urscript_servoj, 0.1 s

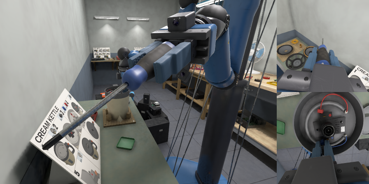R joints -13 7 99 0 -105 2, 469 -127 198, 0 0 -100, 19 -98 0, 12. L joints 42 -4 134 0 -58 0, 444 542 470, 71 64 -31, 67 -74 0, 33. Torso joints 842. Base. Camera 480 739 507, -10 -93 -35, -99 11 1
servoj([-0.2228, 0.1257, 1.7193, 0.0017, -1.8404, 0.0355]) # right
rq_move(222) # right
servoj([0.7306, -0.0752, 2.3474, -0.0018, -1.0131, 0.0065]) # left
rq_move(165) # left
set_torso([0.842])
set_base([0.000, 0.000, 0.0000])

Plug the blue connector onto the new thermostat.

servoj([-0.2230, 0.1280, 1.7313, 0.0014, -1.8543, 0.0360]) # right
rq_move(255) # right
servoj([0.7306, -0.0759, 2.3481, -0.0018, -1.0116, 0.0064]) # left
rq_move(254) # left
set_base([0.000, 0.000, 0.0002])
